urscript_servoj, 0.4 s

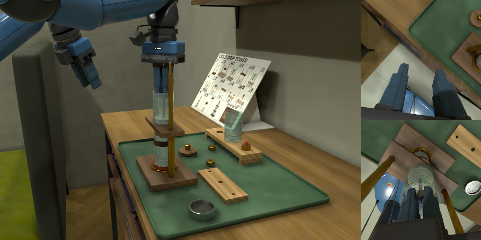R joints -35 49 51 0 -99 -10, 585 136 228, 0 0 -100, 71 -71 0, 11. L joints 6 -8 134 -10 -104 -159, 422 289 238, 35 21 -91, 52 -86 0, 36. Torso joints 844. Base. Camera 372 -579 378, 32 90 -29, 94 -34 0
servoj([-0.6070, 0.8491, 0.8860, 0.0037, -1.7361, -0.1761]) # right
rq_move(226) # right
servoj([0.0999, -0.1355, 2.3396, -0.1814, -1.8181, -2.7762]) # left
rq_move(158) # left
set_torso([0.844])
set_base([0.000, 0.000, 0.0000])

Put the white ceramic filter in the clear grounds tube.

servoj([-0.6069, 0.8450, 0.8781, 0.0038, -1.7228, -0.1763]) # right
rq_move(254) # right
set_base([0.000, 0.000, 0.0001])
